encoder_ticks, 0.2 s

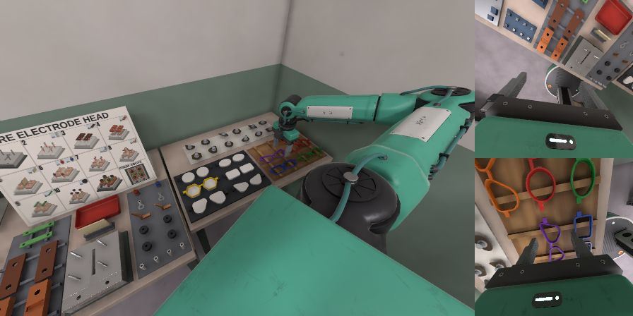R joints 78 106 -95 111 -93 74 -65, 333 -632 50, -1 0 -100, -94 34 1, 68. L joints 86 51 -59 118 101 -115 68, 478 248 291, 0 0 -100, 0 -100 0, 110. Torso joints 614. Base. Head -49 45. Camera 106 -63 583, 46 -53 -71, -76 -65 0
2935,3259,966,3309,990,2885,1306,68,3021,2631,1373,3389,3195,737,2825,110,614,0,0,2048,1486,2565

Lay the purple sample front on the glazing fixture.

2932,3255,962,3303,989,2879,1305,68,3021,2631,1373,3389,3195,737,2825,110,614,0,0,2048,1486,2565
